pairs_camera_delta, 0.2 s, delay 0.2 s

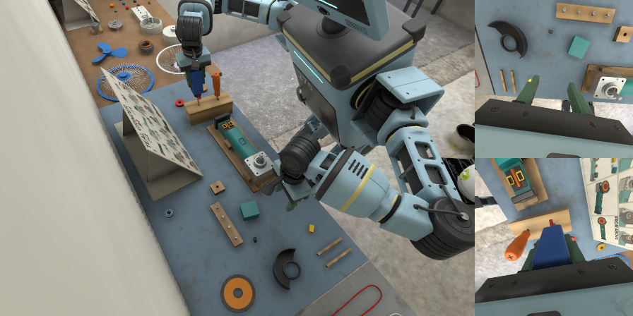R -155 -286 1039, -3 58 81, -91 32 -27, 42. L 133 112 784, -3 59 81, -39 -75 53, 56. Base. Camera 861, 3 -59 -81

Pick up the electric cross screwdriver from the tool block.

R: position x=+1 y=-23 z=-32 rotation rx=+0.1 ry=-0.1 rz=+0.0 grip=-10 | L: position x=+0 y=+0 z=+0
